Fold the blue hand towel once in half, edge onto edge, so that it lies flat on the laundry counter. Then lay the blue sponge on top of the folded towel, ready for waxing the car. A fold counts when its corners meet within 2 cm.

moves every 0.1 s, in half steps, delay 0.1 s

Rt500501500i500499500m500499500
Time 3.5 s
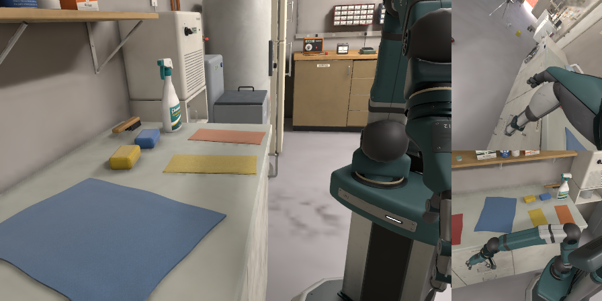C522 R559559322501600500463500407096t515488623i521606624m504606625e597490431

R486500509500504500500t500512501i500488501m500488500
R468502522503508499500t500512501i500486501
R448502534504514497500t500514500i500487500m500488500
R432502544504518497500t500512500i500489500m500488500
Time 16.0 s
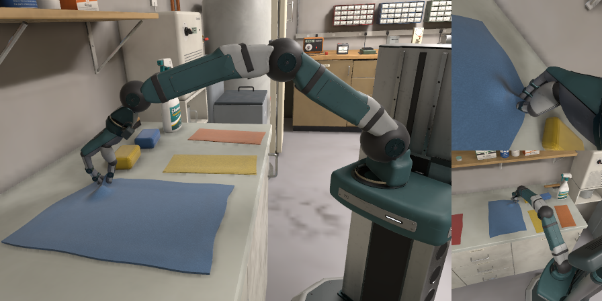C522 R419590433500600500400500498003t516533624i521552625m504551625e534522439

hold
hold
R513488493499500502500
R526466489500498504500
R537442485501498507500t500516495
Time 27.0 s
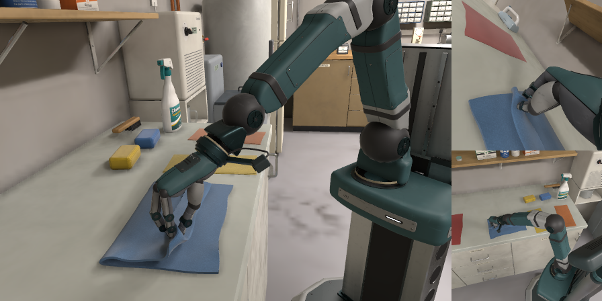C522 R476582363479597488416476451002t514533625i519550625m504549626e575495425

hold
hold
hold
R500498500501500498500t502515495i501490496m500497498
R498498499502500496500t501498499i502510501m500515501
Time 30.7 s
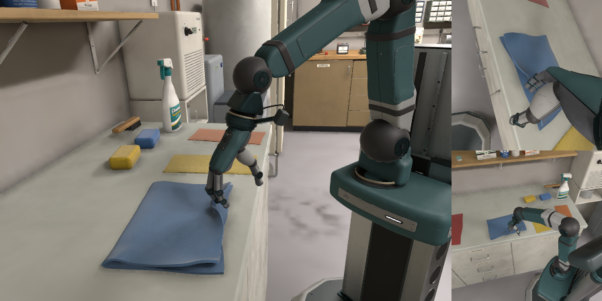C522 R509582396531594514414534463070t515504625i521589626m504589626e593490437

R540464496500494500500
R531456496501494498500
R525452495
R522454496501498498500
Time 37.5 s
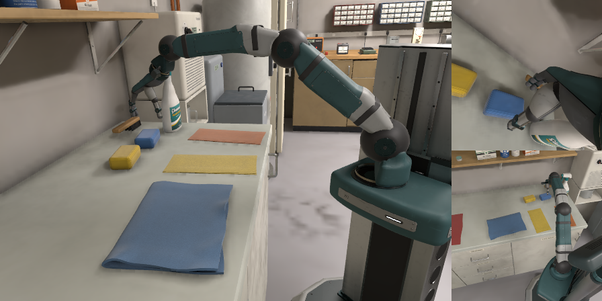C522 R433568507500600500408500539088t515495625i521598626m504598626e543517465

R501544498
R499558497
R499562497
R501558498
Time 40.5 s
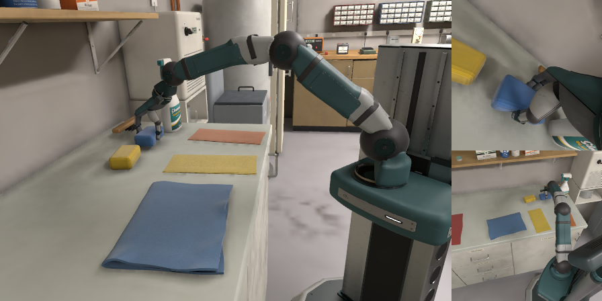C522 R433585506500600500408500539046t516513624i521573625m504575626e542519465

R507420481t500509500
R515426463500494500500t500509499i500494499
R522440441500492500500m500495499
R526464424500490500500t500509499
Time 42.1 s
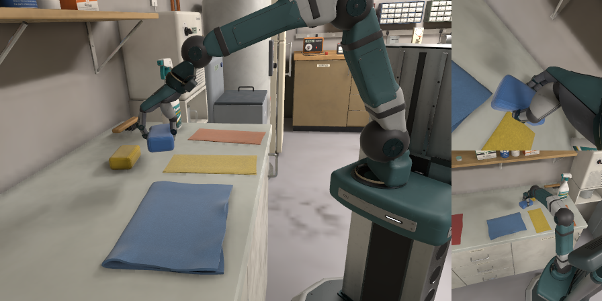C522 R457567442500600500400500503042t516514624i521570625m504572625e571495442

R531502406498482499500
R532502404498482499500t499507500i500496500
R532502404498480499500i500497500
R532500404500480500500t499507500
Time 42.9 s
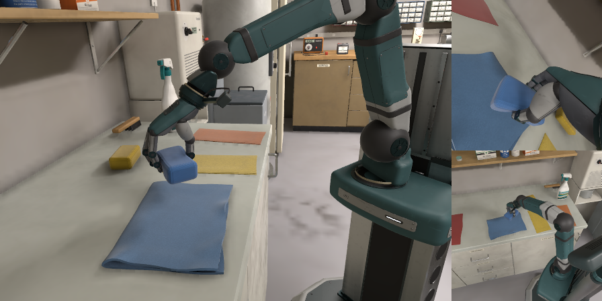C522 R471570400500600500404500473045t516511625i521571626m504573626e580492434

R520552445500488500500t500509499i500496499m500495499
R511558465t500510499i500495499
R507554481498498499500t500512499i500494499
R504544488500498500500t500510499i500495499
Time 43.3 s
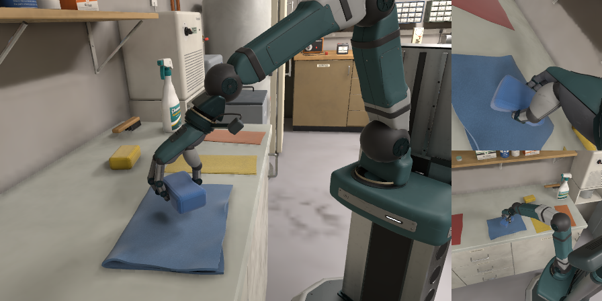C522 R474582392500600500406500467043t516513624i521570625m504572626e577493432

R504532493t499508499
R502516496t499506500i499497500
Rt499505500i500498500m500496499
R500500500500500500500t499505500m500497499
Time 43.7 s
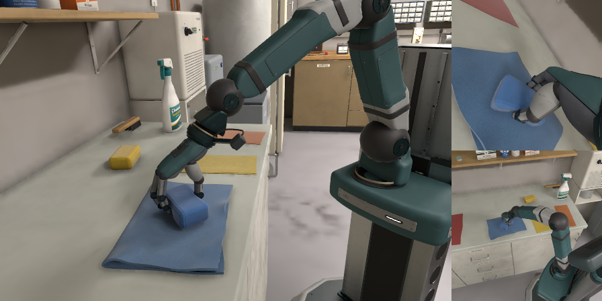C522 R475586391500600500406500466045t516512625i521571626m504572626e575494431

Rt500505500i500498499
hold
Rt499501500i500504500m500503500
Rt499493500i500516501m500515500
Rt499488500i500522500m500520500
Rt500489500i500519499m501518499
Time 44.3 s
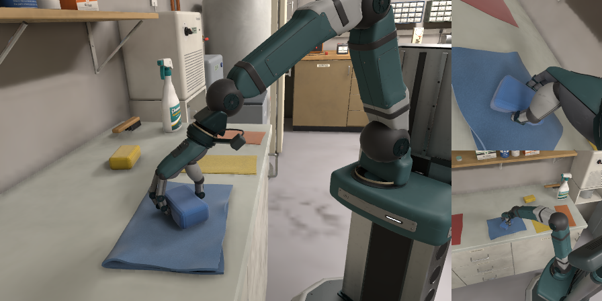C522 R475586391500600500406500466062t515506625i521583627m504584627e575494431

Ri500510499
Rm500504499
hold
hold
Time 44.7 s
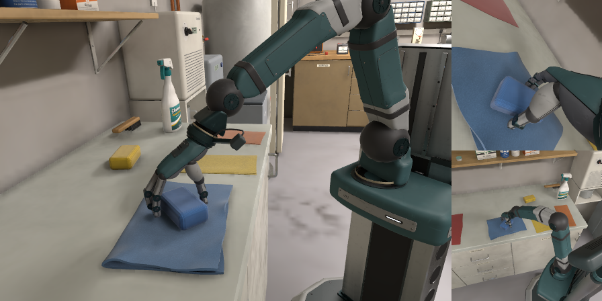C522 R475586391500600500406500466084t515498625i521597625m504597625e575494431

Rt500501500
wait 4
R500496500
R500476500
R500452500
R502432501
R504420505
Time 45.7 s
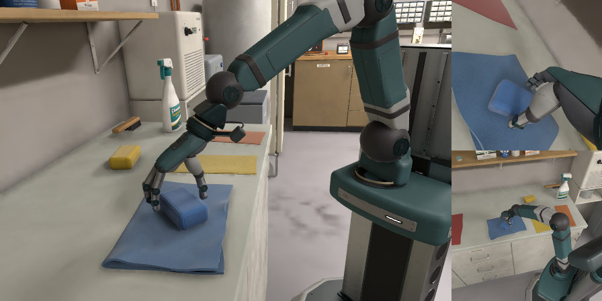C522 R475579391500600500406500466084t515498625i521597625m504597625e578493432

R514416516500502500500
R525420529500504500500
R535436536500506500500
R540452541501506498500
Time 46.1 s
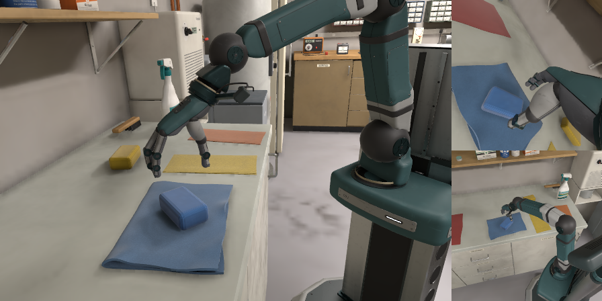C522 R479561396499600500405499468084t515498625i521597625m504597625e589490436

R536464539501506498500
R532470535500506500500
R524478528
R517484520501502498500
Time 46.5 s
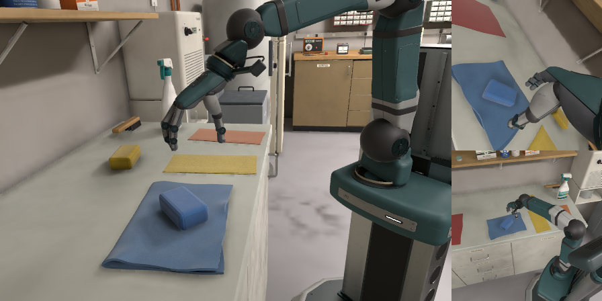C522 R486554403499600499404499472084t515498625i521597625m504597625e597489439

R508492511501502498500
R502498505
hold
hold
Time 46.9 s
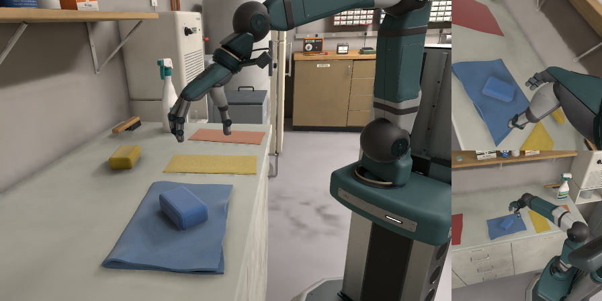C522 R488552405500600500404500474084t515498625i521597625m504597625e600489440

hold
hold
hold
hold
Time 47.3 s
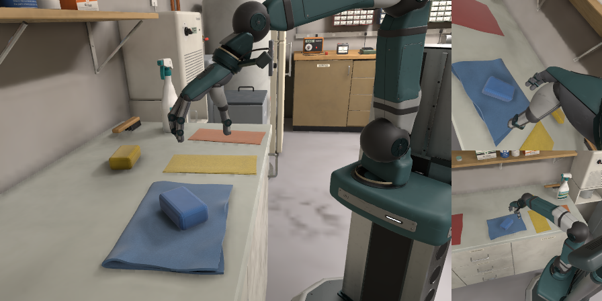C522 R488552406500600500404500474084t515498625i521597625m504597625e600489440

hold
hold
hold
hold
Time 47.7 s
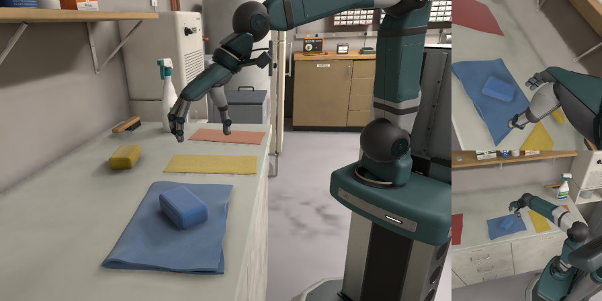C522 R488552406500600500404500474084t515498625i521597625m504597625e600489440

done
